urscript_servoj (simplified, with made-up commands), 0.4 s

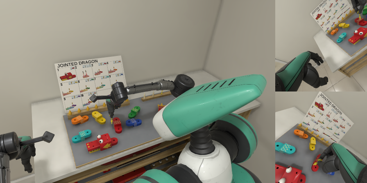R joints 126 14 -86 92 68 -104 97, 581 23 140, 0 0 -100, 91 -41 0, 0, tips 15 42 123, 17 52 125, 7 45 63, -10 43 56, -22 42 51. L joints 86 91 -39 106 100 -78 -2, 522 404 172, 0 0 -100, -94 34 0, 49, tips 15 -15 125, 24 -79 126, 6 -78 125, -10 -40 66, -21 -39 60. Torso joints 81. Base. Camera -4 438 726, 60 -60 -53, -68 -73 6
right: servoj([2.2055, 0.2454, -1.4957, 1.6128, 1.1835, -1.8130, 1.6901])
right: rq_move(255)
right: set_thumb([0.015, 0.042, 0.123])
right: set_index([0.017, 0.052, 0.125])
right: set_middle([0.007, 0.045, 0.063])
right: set_ring([-0.010, 0.043, 0.056])
right: set_little([-0.022, 0.042, 0.051])
left: servoj([1.5029, 1.5832, -0.6730, 1.8503, 1.7390, -1.3572, -0.0401])
left: rq_move(126)
left: set_thumb([0.015, -0.015, 0.125])
left: set_index([0.024, -0.079, 0.126])
left: set_middle([0.006, -0.078, 0.125])
left: set_ring([-0.010, -0.040, 0.066])
left: set_little([-0.021, -0.039, 0.060])
set_torso([0.081])
set_base([0.000, 0.000, 0.0000])

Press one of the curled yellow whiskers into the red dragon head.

right: servoj([2.2506, -0.1037, -1.5469, 1.2817, 1.2358, -1.7872, 1.7485])
right: set_thumb([0.021, 0.066, 0.111])
right: set_index([0.022, 0.027, 0.111])
right: set_ring([-0.010, 0.042, 0.056])
right: set_little([-0.021, 0.042, 0.051])
left: servoj([1.5019, 1.5836, -0.6740, 1.8497, 1.7400, -1.3550, -0.0408])
left: rq_move(125)
left: set_thumb([0.015, -0.016, 0.125])
left: set_little([-0.021, -0.039, 0.059])
set_base([0.000, 0.000, 0.0002])
